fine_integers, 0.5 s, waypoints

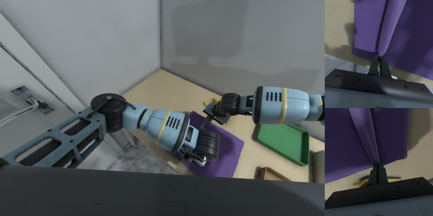R 522 -241 37, 29 4 -96, 58 79 21, 4. L 319 -86 37, 12 17 -98, -58 -79 -21, 7. Base. Head 3 52. Camera 172 4 563, 62 3 -78, 5 -100 0
52227,-24064,3665,9265,27176,1911,372,31867,-8623,3686,-27976,9155,-956,742,0,0,0,514,9000

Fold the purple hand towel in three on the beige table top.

52775,-22848,6339,9246,27302,1391,0,32330,-7773,6393,-28288,9244,-768,430,-6,12,-3,516,8992
